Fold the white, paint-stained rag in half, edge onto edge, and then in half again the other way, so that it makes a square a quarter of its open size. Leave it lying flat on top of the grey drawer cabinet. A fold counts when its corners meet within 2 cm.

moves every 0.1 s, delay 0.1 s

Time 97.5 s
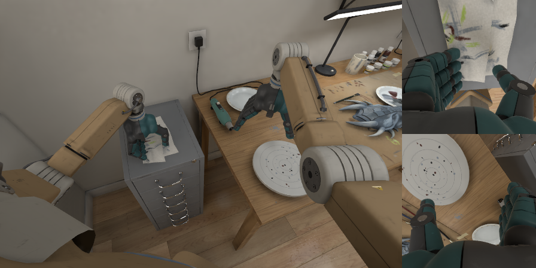C549 R558629372500600500410500543156t500404681i543593684m514593684r486593684l457593684e557574289 L445659373502600501596497527070t500566681i543471683m514471683r486471683l457471683e403606300

L512496479499502502500t500489500
L510498479499502503500t500489500
L509499482499501502500t500489499
L506502487499501501500t500489499
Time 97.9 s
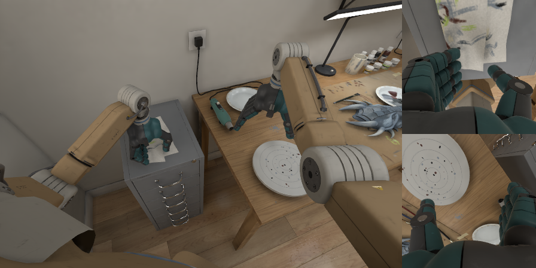C549 R558629372500600500410500543156t500404681i543593684m514593684r486593684l457593684e557574289 L449658364499600501597501525058t500555681i543471683m514471683r486471683l457471683e407611295

L503504492499501501500t500488500
L502502497t500488500
Lt500488500
Lt500488500
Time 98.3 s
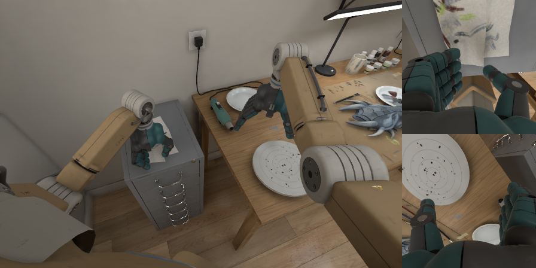C549 R558629372500600500410500543156t500404681i543593684m514593684r486593684l457593684e557574289 L450660362498600500597502524046t500543680i543471683m514471683r486471683l457471683e408613294

L500498498t500497500i500501500m500501500r500501500l500501500
Lt500491498i500505499m500505499r500505499l500505499
L499500498t500497500i500499500m500499500r500499500l500499500
L497507499t500495499i500501500m500501500r500501500l500501500
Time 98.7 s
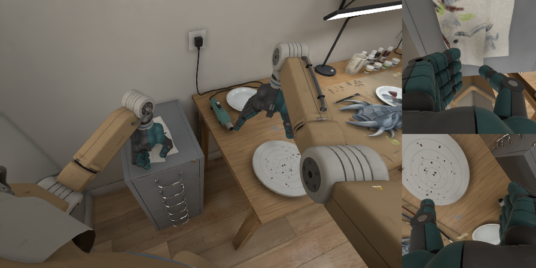C549 R558629372500600500410500543156t500404681i543593684m514593684r486593684l457593684e557574289 L450660362498600500597502524036t500535680i543474683m514474683r486474683l457474683e408613293

L495513498499499500500t500501501i500498501m500498501r500498501l500498501
L497512498t500499500i500498500m500498500r500498500l500498500
L500508499
L501504500i500499500m500499500r500499500l500499500
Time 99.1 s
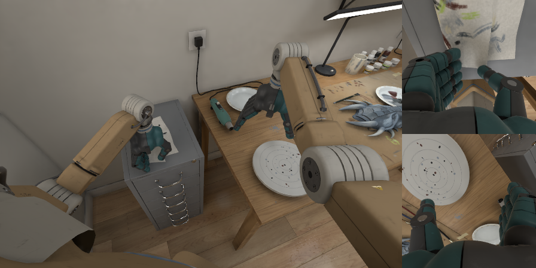C549 R558629372500600500410500543156t500404681i543593684m514593684r486593684l457593684e557574289 L449665362498600499597502525037t500534680i543472683m514472683r486472683l457472683e409614292

L501501500t500500501
Lt500498500i500501500m500501500r500501500l500501500
Lt500495499i500503499m500503499r500503499l500503499
Lt500493498i500504499m500504499r500504499l500504499
